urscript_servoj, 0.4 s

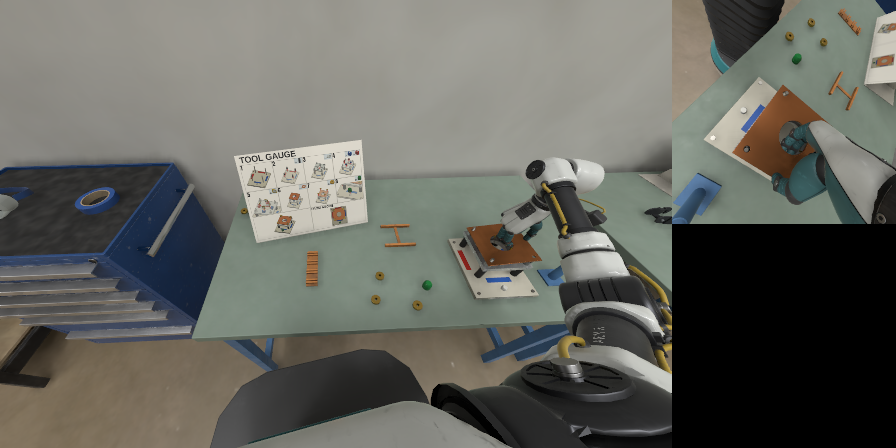R joints 25 59 69 61 -103 -97, 358 -645 966, -7 -48 -88, 15 86 -48, 26, tips 15 28 123, 23 69 124, 6 69 125, -10 43 56, -22 42 51. Torso joints 402. Base. Head -12 48. Camera 73 -23 1503, 65 -14 -75, -21 -98 0
servoj([0.4361, 1.0265, 1.2058, 1.0676, -1.8003, -1.6906])
rq_move(186)
set_thumb([0.015, 0.028, 0.123])
set_index([0.023, 0.069, 0.124])
set_middle([0.006, 0.069, 0.125])
set_ring([-0.010, 0.043, 0.056])
set_little([-0.022, 0.042, 0.051])
set_torso([0.402])
set_base([0.000, 0.000, 0.0000])
set_head([-0.2098, 0.8382])

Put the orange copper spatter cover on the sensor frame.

servoj([0.5219, 1.0092, 1.0694, 1.1227, -1.8353, -1.7682])
rq_move(181)
set_index([0.024, 0.073, 0.126])
set_middle([0.005, 0.068, 0.125])
set_ring([-0.010, 0.042, 0.056])
set_base([0.000, 0.000, 0.0003])
